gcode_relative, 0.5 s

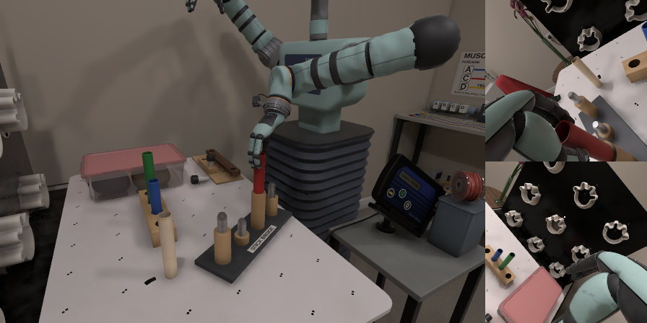R 428 -68 557, 0 0 -100, 100 0 0, 81, tips 13 -10 103, 18 89 104, 3 89 105. L 465 276 197, 3 0 -100, -87 -50 -3, 31, tips 13 -16 105, 18 -61 106, 3 -59 106. Base. Camera 814 762 429, -49 -79 -36, -85 52 1

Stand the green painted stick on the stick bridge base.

T1 G91 G1 X-0.3 Y0.4 Z0.1
T2 G91 G1 X21.9 Y-22.1 Z58.3 A0.1 B0.4 C-1.5 S54.6
T2 M100 (thumb) -0.1 5.9 0.1
T2 M100 (index) 0.0 -7.3 -1.0
T2 M100 (middle) 0.0 -7.9 0.0
